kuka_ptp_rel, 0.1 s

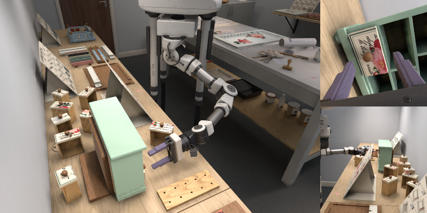R joints -77 65 93 98 46 26 -15, 845 42 89, 68 -72 -14, 6 -15 99, 63. Torso joints 660. Base. Camera 1406 208 718, -81 -20 -55, -24 97 0

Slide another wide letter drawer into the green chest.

PTP_REL {A1 0.22, A2 4.00, A3 0.41, A4 0.44, A5 0.26, A6 1.25, A7 -1.86}
GRIP(68.3)
